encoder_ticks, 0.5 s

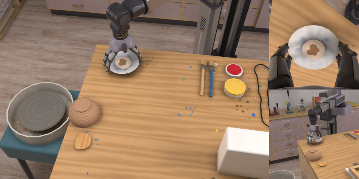R joints 88 183 199 0 -90 -163, 83 -862 33, 0 0 -100, 26 97 0, 126, tips 18 -74 146, 18 71 147, -18 71 147, -18 -74 146. Torso joints 809. Camera 873 -1312 1007, -52 33 -79, 57 82 -4
3046,183,199,2045,1024,196,126,18,-74,146,18,71,147,-18,71,147,-18,-74,146,809

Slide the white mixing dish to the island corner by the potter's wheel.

3046,183,199,2046,1024,196,114,17,-59,150,19,50,152,-17,49,152,-17,-50,152,798
